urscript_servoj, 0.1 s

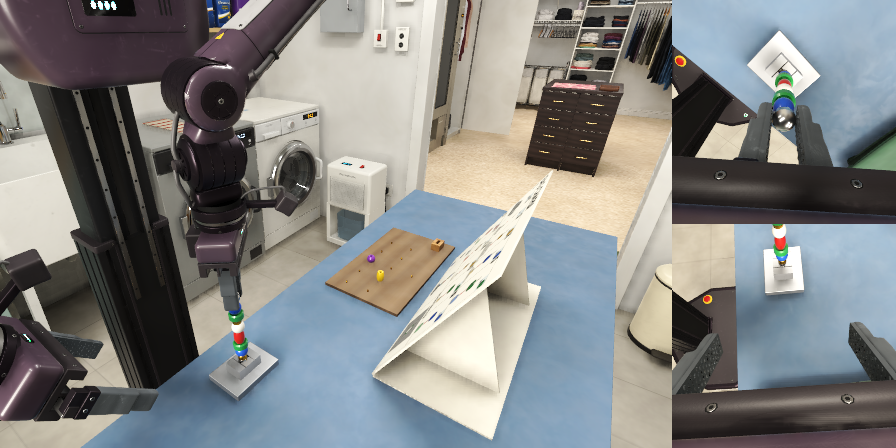R joints -13 51 -4 103 -76 1 4, 326 -224 162, 0 67 -74, 100 0 0, 110. L joints 93 -7 -127 98 -53 -2 -126, 326 -52 160, -1 0 -100, 66 -76 0, 20. Torso joints 915. Base. Camera 704 -319 510, -52 72 -47, 81 58 0
servoj([-0.2289, 0.8979, -0.0737, 1.7979, -1.3184, 0.0172, 0.0726]) # right
rq_move(0) # right
servoj([1.6163, -0.1159, -2.2087, 1.7153, -0.9261, -0.0397, -2.1949]) # left
rq_move(210) # left
set_torso([0.915])
set_base([0.000, 0.000, 0.0000])

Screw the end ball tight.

servoj([-0.2278, 0.8958, -0.0773, 1.7929, -1.3159, 0.0163, 0.0676]) # right
servoj([1.6713, -0.1604, -2.2672, 1.7279, -0.8498, -0.0086, -2.5568]) # left
rq_move(212) # left
set_torso([0.916])
set_base([0.000, 0.000, -0.0003])
